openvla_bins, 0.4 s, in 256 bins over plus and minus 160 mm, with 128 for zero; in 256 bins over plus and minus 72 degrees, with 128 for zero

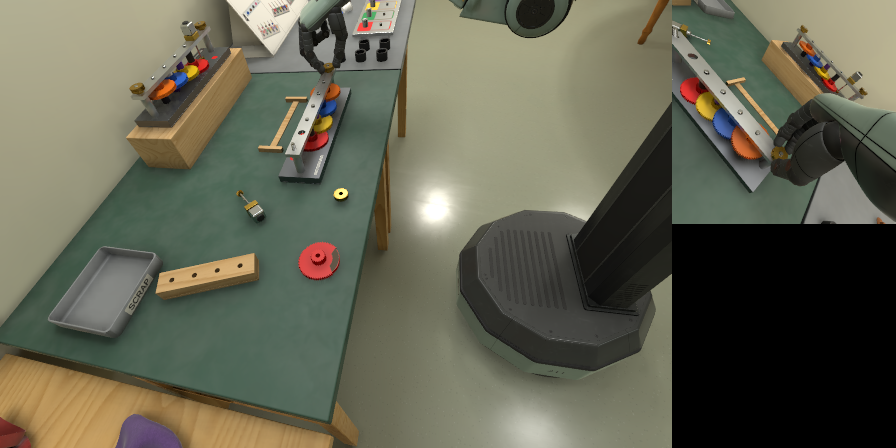R -21 -388 809, 14 61 78, -98 17 5, 18, tips 19 36 149, 31 73 150, 8 73 150, -14 51 68. Base. Camera 1310, -15 -61 -78

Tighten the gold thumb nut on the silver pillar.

128 128 128 136 162 171 7 128 128 128 128 128 128 128 128 128 128 128 128 128 128 128
